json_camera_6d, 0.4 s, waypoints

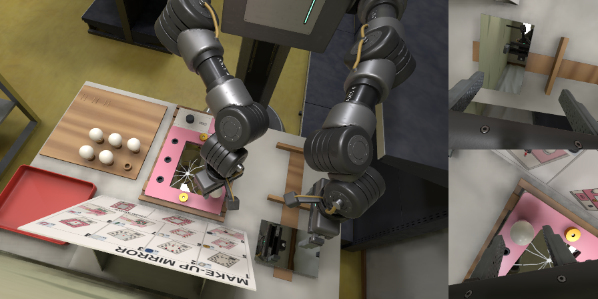R -22 105 722, -10 47 88, -85 42 -32, 56. L 199 166 641, -11 47 88, 27 -84 48, 110. Base. Camera 767, 10 -47 -88
{"right": {"position": [-0.022, 0.105, 0.722], "rotation": [0.519, 0.779, -0.352, -0.849, 0.420, -0.321], "gripper": 0.056}, "left": {"position": [0.199, 0.166, 0.641], "rotation": [-0.958, -0.285, 0.036, 0.267, -0.836, 0.480], "gripper": 0.110}, "base": [0.000, 0.000, 0.000]}

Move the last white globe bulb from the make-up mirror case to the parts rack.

{"right": {"position": [-0.023, 0.119, 0.747], "rotation": [0.519, 0.777, -0.357, -0.849, 0.419, -0.322], "gripper": 0.056}, "left": {"position": [0.198, 0.166, 0.641], "rotation": [-0.958, -0.285, 0.037, 0.267, -0.836, 0.480], "gripper": 0.110}, "base": [0.000, 0.000, 0.000]}
